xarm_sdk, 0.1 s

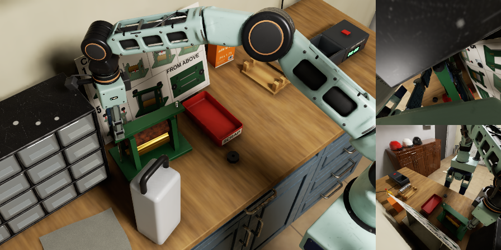R 627 261 1006, 0 0 -100, 94 -34 0, 44. Base. Camera -9 615 1876, 45 -44 -77, -68 -73 1
arm.set_servo_cartesian([627.1, 261.4, 1006.3, -180.0, -0.1, 69.9])
arm.set_gripper_position(273)
base.move(0.0, 0.0, 0.0)

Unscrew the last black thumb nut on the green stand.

arm.set_servo_cartesian([626.4, 262.1, 1006.3, -180.0, -0.1, 45.4])
